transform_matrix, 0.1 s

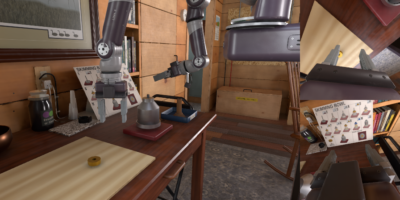R 513 -188 972, 93 0 -37, 0 -100 0, 94. L 453 260 887, 0 -1 -100, -89 -47 1, 62. Base. Camera 12 752 1103, 50 -83 -23, -86 -52 -1
right matrix: 0.374 -0.003 0.927 0.513 -0.005 -1.000 -0.001 -0.188 0.927 -0.004 -0.374 0.972; gripper: 0.094
left matrix: 0.465 -0.885 -0.004 0.453 -0.885 -0.465 -0.007 0.260 0.004 0.007 -1.000 0.887; gripper: 0.062
base: 0.000 0.000 0.000

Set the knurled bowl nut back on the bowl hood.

right matrix: 0.374 -0.004 0.927 0.513 -0.004 -1.000 -0.002 -0.188 0.927 -0.003 -0.374 0.972
left matrix: 0.464 -0.886 0.000 0.454 -0.886 -0.464 -0.002 0.312 0.002 0.000 -1.000 0.869
